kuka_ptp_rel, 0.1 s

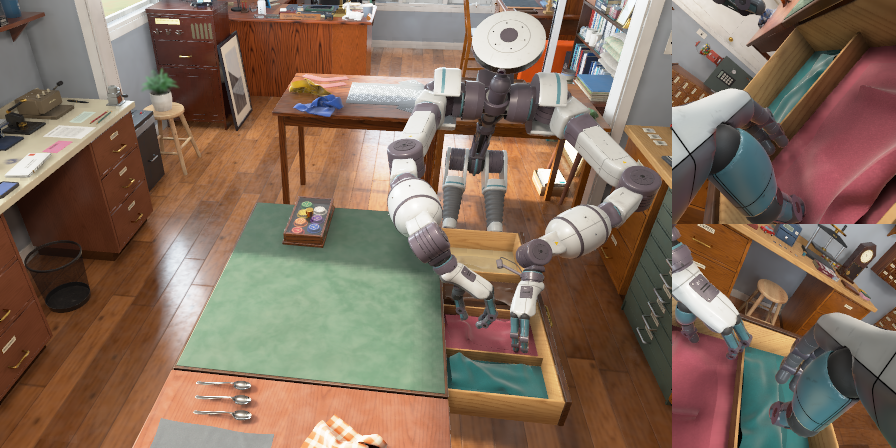R joints 118 16 -80 32 117 -66 -63, 1021 -96 864, 4 9 -99, 34 94 10, 25, tips 21 36 153, 30 81 154, 6 81 154. L joints 109 31 -94 85 29 -53 60, 932 68 718, 25 14 -96, -94 27 -21, 69, tips 21 -13 153, 30 -103 155, 6 -103 154. Torso joints 326. Base. Camera 2113 -292 1849, -83 -13 -55, -16 99 0

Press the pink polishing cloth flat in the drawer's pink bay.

R: PTP_REL {A1 0.00, A2 -0.06, A3 0.01, A4 -0.13, A5 0.01, A6 -0.03, A7 -0.06}
R: GRIP(25.2)
L: GRIP(69.5)
